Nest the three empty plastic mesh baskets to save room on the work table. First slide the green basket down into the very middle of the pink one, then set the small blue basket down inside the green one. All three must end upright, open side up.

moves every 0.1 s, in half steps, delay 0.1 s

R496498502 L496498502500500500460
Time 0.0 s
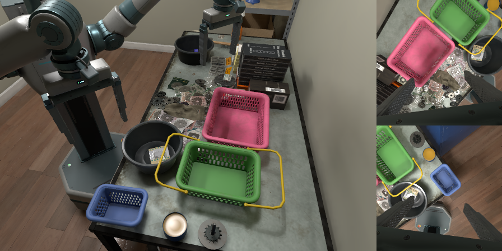C545 R442606355500600500416500445128e363571361 L529606444500600500416500445128e494545522

L500508512492502498460
L505526525481506495460
R496498502 L510546543467508491460
L513558552459510488475
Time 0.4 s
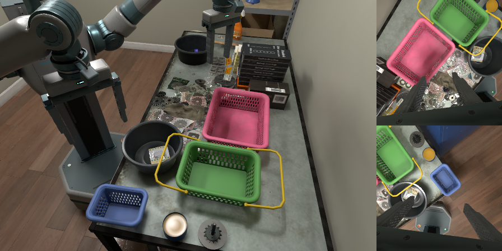C545 R442606355500600500416500445128e363571361 L530610447502600491415498447048e496551533

L515560556457512487500
L511558553457512489500
L509554545462512489500
L507546537467510491500
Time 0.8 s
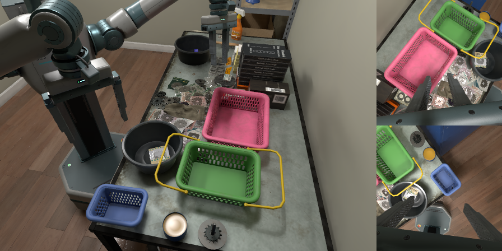C545 R442606356500600500416500445128e363571361 L533619456507595469412492453042e500568553

L505538529475508491500
L503532526477508492500
L503534526477508492500e520720487
L503536526474508494500e509720470
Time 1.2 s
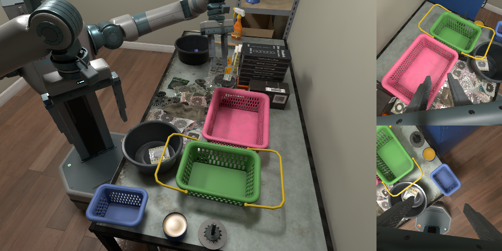C545 R442606355500600500416500445128e363571360 L534626461510587451409489461042e505612563

L503540530473508492500e486700478
L501544527468508492500e469680481
L496546518465510490500
L484550495475512488500
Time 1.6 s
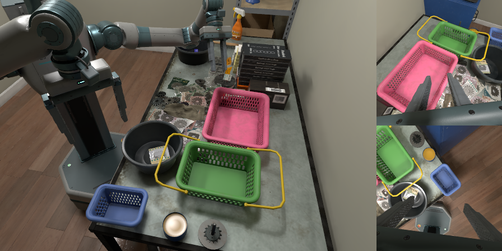C545 R442606356500600500416500445128e363571360 L534633465511575435406487468042e501646558

L470550462495518487500
L456542428513522486500e515488482
L447532404520522487500e538438477
L446524402519518489500e543414479
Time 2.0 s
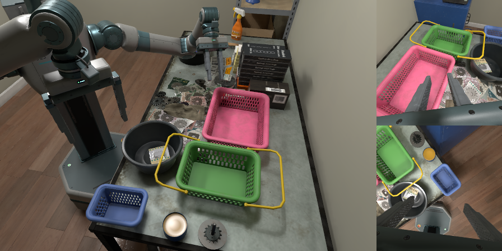C545 R442606356500600500416500445128e363571361 L530640457510574434403493478042e499652556

L454516413517514493500e541408480
L461512430513510495500
L466510439511510496500e532458450
L467512436511510494500e531498419
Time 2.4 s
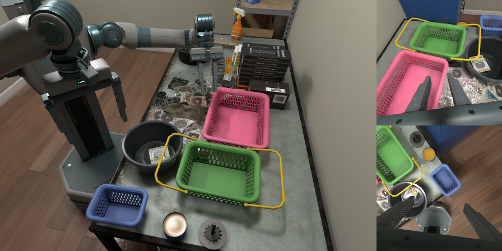C545 R442606356500600500416500445128e363571361 L523644442508580441401499485042e506638553

L463512429512512493500e531522394
L461512421512512493500
L456512412514514492500
L448514398518514492500e523512348
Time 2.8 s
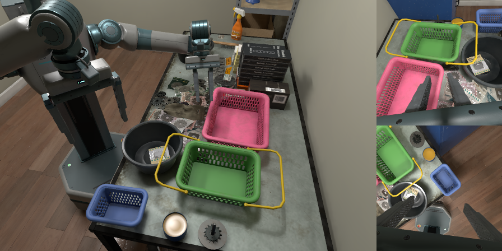C545 R442606355499600500416500445128e363571360 L516647428507585447400504493042e513640532

L442516386520516491500e521486344
L438518379521518488500e516468347
L439518378521518488500e509452351
L440518380521520488500e501448358
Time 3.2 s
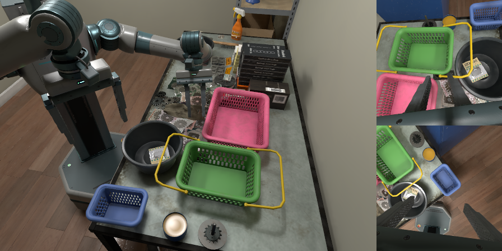C545 R442606355499600500416500445128e363571361 L508650411507590457400509503042e515638512

L440518380521518488500e493444360
L441520382521518488500e482448355
L444524387521518488500e474452361
L450528397521518488500e468454372
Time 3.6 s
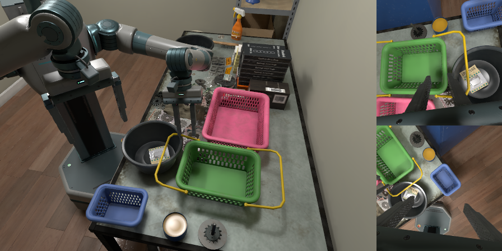C545 R442606356500600500416500445128e363571361 L497654388509595470402515516042e514627482

L459542418516514491500e469478403
L471560443509508495500
L483558468
L491538487
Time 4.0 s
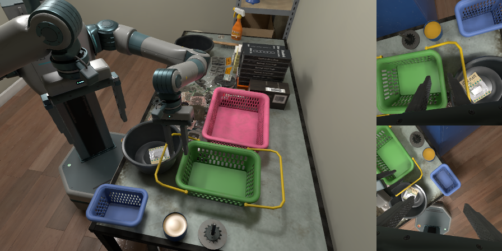C545 R442606355500600500416500445128e363570361 L492663377511597476404517524042e509625469

hold
L497502499
hold
hold
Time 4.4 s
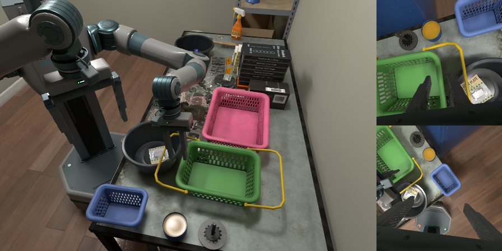C545 R442606356500600500416500445128e363570361 L492665376511596476404517524042e509627469

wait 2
L496496502
L494494501
hold
L496496500
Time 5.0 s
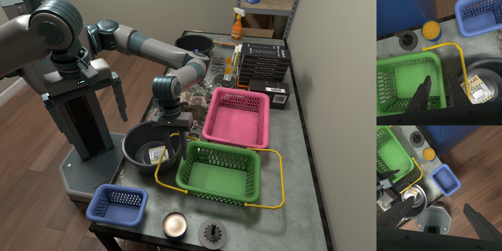C545 R442606356500600500416500445128e363570361 L492665376511596476404517524042e509627469

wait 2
L503532494
L508566486
L510590481
L509590479
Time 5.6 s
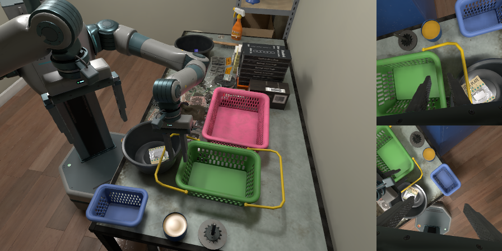C545 R442606356500600500416500445128e363570361 L493671375511596476404517524042e508631469

L505578481
L503564485
L501540490
hold
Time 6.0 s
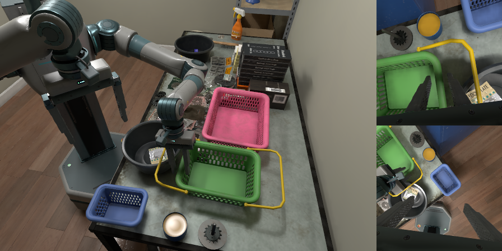C545 R442606356500600500416500445128e363570361 L494684371511597476404516524042e507637468

hold
hold
hold
L496498502500500500460
L496498502500500500460
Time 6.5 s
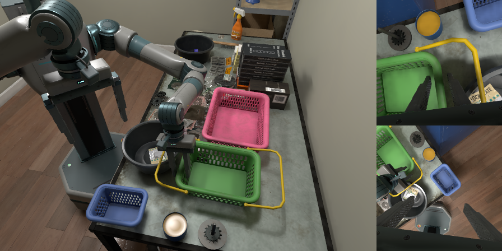C545 R442606356500600500416500445128e363570361 L494686371511596476404517524042e507637468

L496498502500500500460
hold
L497484499
L497458499
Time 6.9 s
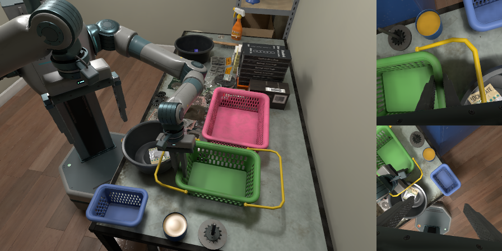C545 R442606356500600500416500445128e363570361 L494686371511596476404517524019e507637468

L497426499
L498400501
L496386502
L496380502e502434478
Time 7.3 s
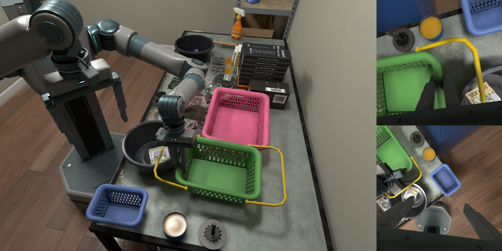C545 R442606356499600500416500445128e363570361 L494675371510597476404516523018e507631466

L498382501
L498388501
L498412501
L498446501
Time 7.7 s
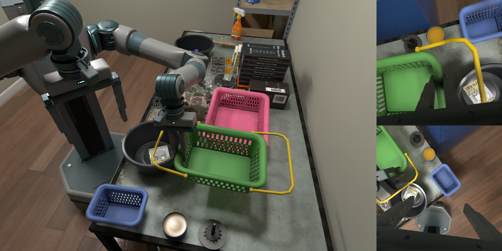C545 R442606355500600500416500445128e363571361 L494658371510597476404516523018e508622464

hold
hold
hold
L507496505500488496500
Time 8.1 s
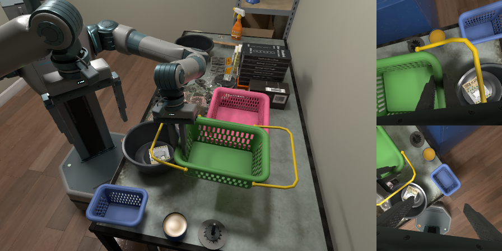C545 R442606355500600500416500445128e363571361 L494652371510597476404516524018e507619463

L516496509500474496500e503486505
L529496516500462496500e507474512
L536496519499458498500e508476514
L544496521499456498500e506484511
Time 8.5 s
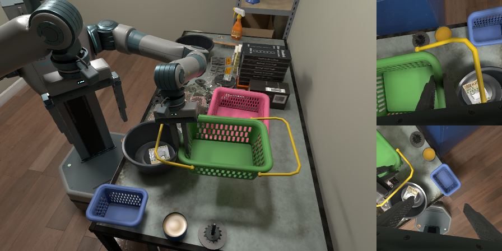C545 R442606356500600500416500445128e363570361 L498652373515596478402517505018e508616465

L547498522501456497500e503490505
L551496522501456497500e504482507
L554494523501456497500e506476511
L558494527501454497500e504480511
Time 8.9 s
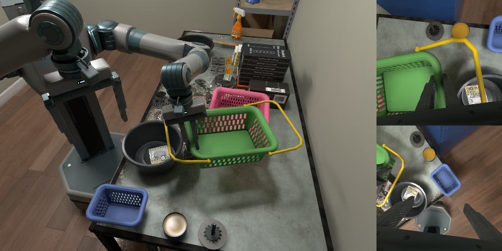C545 R442606356500600500416500445128e363570361 L507652376520596483404516480018e509613467

L562496530501454497500e505488513
L564496533501454497500e504492511
L567496534501454497500e504494511
L569496537501454497500
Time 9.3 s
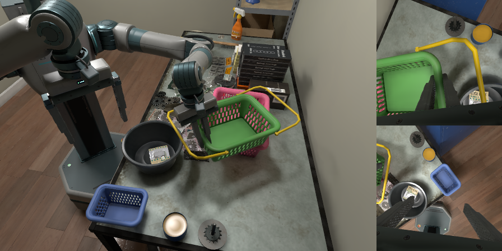C545 R442606356500600500416500445128e363571361 L518652382524596489413516454018e511611470

L572496540501454497500
L574496543501454497500e504492511
L576496547501454497500e506476519
L578494551501454497500e506474519
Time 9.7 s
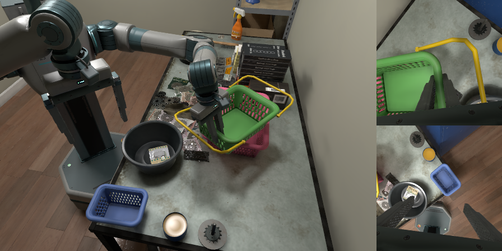C545 R442606356500600500416500445128e363571361 L531652388526596496429516432018e512610473

L580494554501454497500
L581496556501454497500
L581498556501454497500
L579498552501454497500
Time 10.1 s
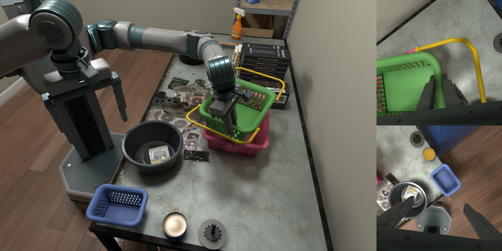C545 R442606356500600500416500445128e363570360 L545652397526596503450516415018e513607477

L574502548502454499500
L569508546504458498500
L563520548504462498500
L548548549503476496500
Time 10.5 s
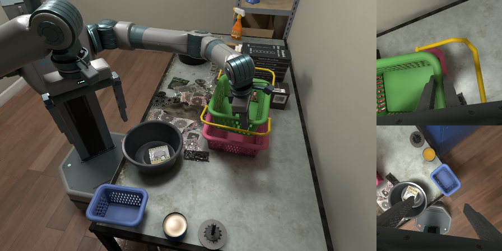C545 R442606356500600500416500445128e363570360 L558654405525596510473516405018e513608477

L532576546e510536526
L515590535502496499500e508542523
L504582520e503538510
L498554508
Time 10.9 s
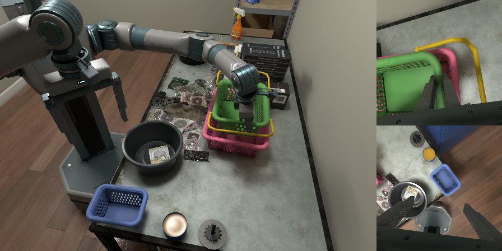C545 R442606356499600500416500445128e363570361 L563668411525596511479516404018e515614483

hold
hold
hold
L496496502503500501500
hold
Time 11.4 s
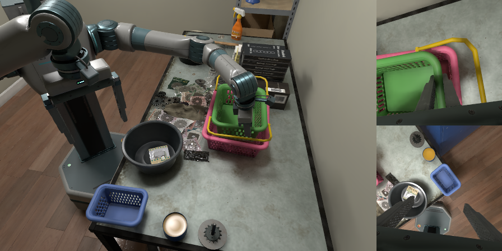C545 R442606356500600500416500445128e363570360 L562671411525596511479517404018e515616483

hold
hold
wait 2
L496494502
hold
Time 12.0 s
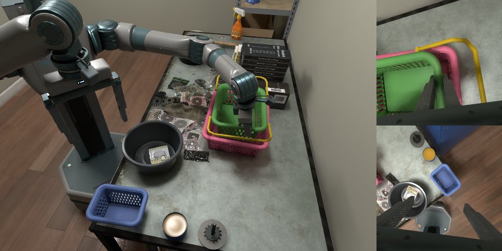C545 R442606356500600500416500445128e363570361 L562671411524596511479517404018e515616483

hold
L495514503
L496532505
L496544505
L497544504
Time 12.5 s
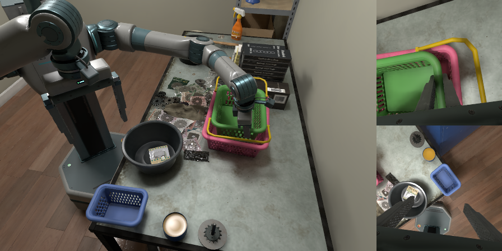C545 R442606356500600500416500445128e363570360 L562676412525596511479517404018e515618484

L496538502
L496530502
L496518502
hold
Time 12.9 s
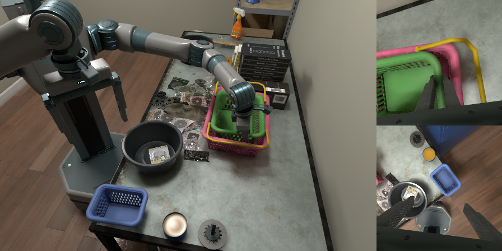C545 R442606356500600500416500445128e363570360 L562681412524596512479517404018e515621484

L497500499500500500500
hold
hold
hold
L498498501497500499514
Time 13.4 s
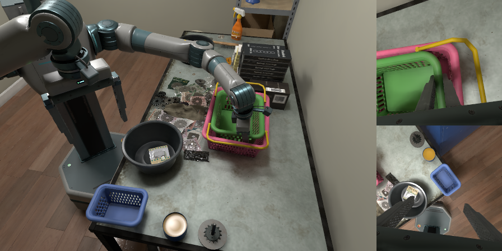C545 R442606356500600500416500445128e363570361 L562682412524596512479518404018e515621483

L498498501497500499508
hold
hold
R481498499e488496495 L493482499
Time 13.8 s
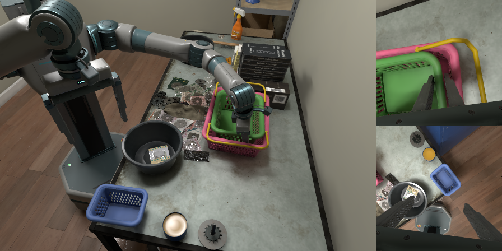C545 R442606356500600500416500445128e363570360 L562682412524596511479517404026e515621484

R454498496e455482484 L486454496
R427498492e422468475 L474422489
R411496492e406460474 L462396480
R421498493e420464483 L451400472499506503516
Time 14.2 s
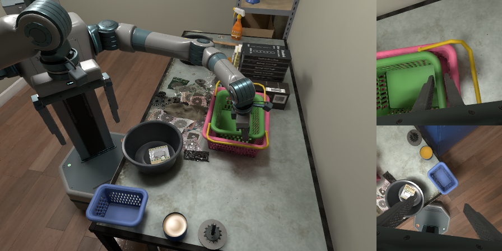C545 R433606354500600499416499445128e352566357 L559672410524596511479516404026e515617483

R451498498 L443424463501516506500
L433458453500528509500
L418484438500538512500e489490460
R497498499 L408494428499544514500
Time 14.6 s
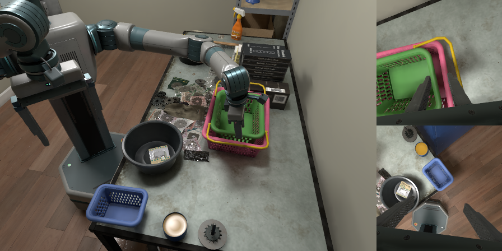C545 R428606354500600500416500445128e346563356 L549663403521597508465515407042e514613479

L398496424499546514500
L393496422499546514500
L394498424499546514500
L396500423499546514500
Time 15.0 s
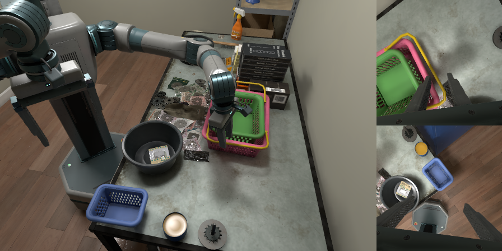C545 R427606354500600500416500445128e345563356 L532663389515599503441511420042e511613471

L397500422499546514500e470498434
L396500423499546514500e467500432
L396498423499546514500e463498429
L396498423499546514500
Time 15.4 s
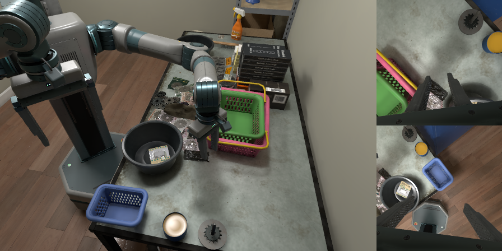C545 R427606354499600500416500445128e346563356 L517663378508600500423506436042e507613463

L396498423499546514500
R496498502 L397498425499546514500
L398500426499546514500
L406500433499546514500
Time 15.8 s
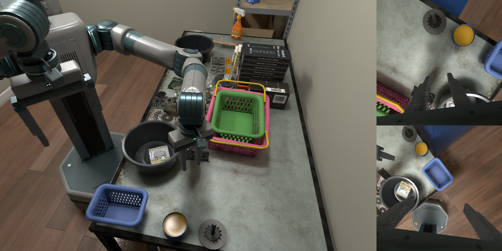C545 R427606354499600500416500445128e346563356 L500663365499600499409498460042e500614451

L418500442499546514500
L423504447498544513500
L418508442498540513500
L407516435497538511500
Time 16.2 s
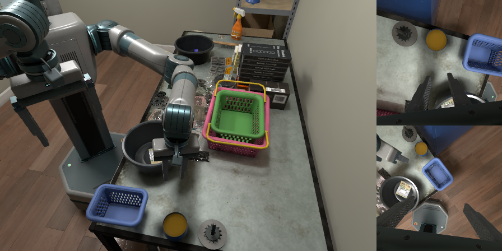C545 R427606354500600500416500445128e345563356 L486664354490600500402490485042e492614439

L399522428499538510500e410500420
L400528430499536510500e402500417
L411528437499534510500e400496423
L434522454498526508500
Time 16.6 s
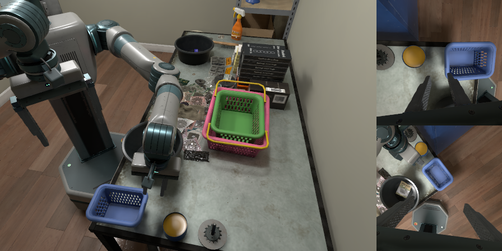C545 R427606354500600500416500445128e345563356 L468669341483598503402483509042e475614424

L461512476497516504500
hold
hold
hold
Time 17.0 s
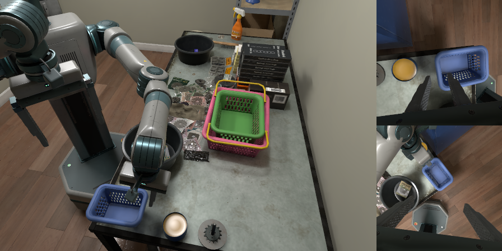C545 R427606354500600500416500445128e345563356 L464671337481598503403481516042e469614420

hold
L499498503
hold
hold
R497496504
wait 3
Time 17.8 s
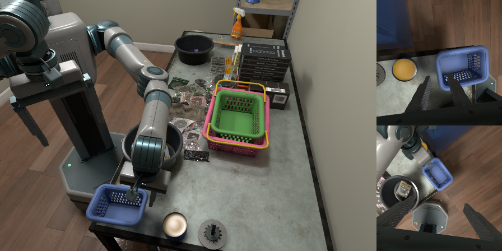C545 R427606354500600500416500445128e345562356 L464671337481598503403481516042e469614420

L491534505
L485570506
L481596506
L481598506
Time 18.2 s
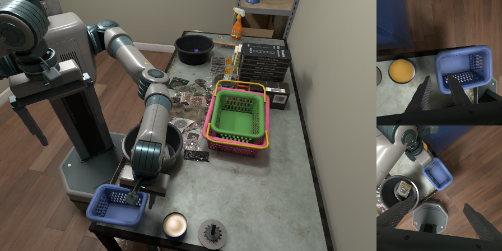C545 R427606354500600500416500445128e345562356 L462678338481598503403481516042e470617420

L483584507
L485568506
L491542505
hold
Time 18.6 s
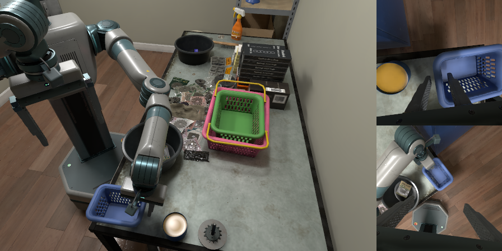C545 R427606354500600500416500445128e345562356 L460692338482598503403481516042e470627421

hold
hold
L497498504
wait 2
L499498503500500500460
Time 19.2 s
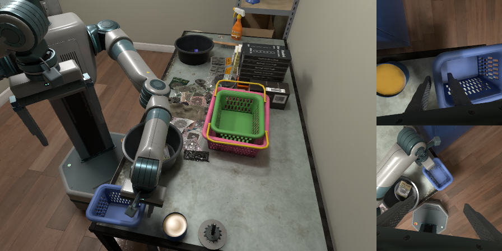C545 R427606354500600500416500445128e345562356 L459693338482598503403481516042e470628422

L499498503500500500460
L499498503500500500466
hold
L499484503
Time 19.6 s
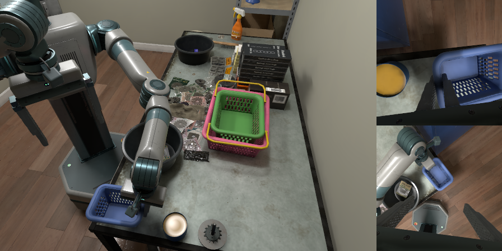C545 R427606354500600500416500445128e345562356 L459693338481598503403481516016e469628422

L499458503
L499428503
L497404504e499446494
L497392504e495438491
